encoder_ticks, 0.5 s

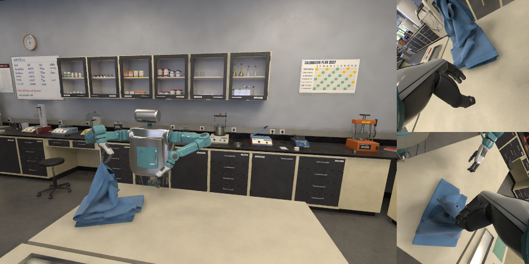R joints 100 28 -73 82 96 -94 -39, 515 -132 342, 13 -36 -92, -3 93 -37, 0, tips 14 36 125, 21 48 125, 2 47 126. L joints 111 68 -123 125 78 -41 11, 407 236 166, -6 7 -100, -66 74 10, 51, tips 15 -14 125, 21 -80 125, 4 -80 125. Torso joints 340. Base. Camera 1601 683 778, -97 -15 -18, -16 99 1
3186,2365,1220,2984,3142,983,1602,0,14,36,125,21,48,125,2,47,126,3312,2824,654,3469,2932,1583,2178,51,15,-14,125,21,-80,125,4,-80,125,340,0,0,2048

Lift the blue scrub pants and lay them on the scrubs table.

3200,2422,1246,2913,3156,959,1484,0,19,67,111,19,29,115,6,37,120,3309,2823,653,3468,2929,1586,2179,51,15,-14,125,21,-80,125,4,-80,125,341,0,0,2048
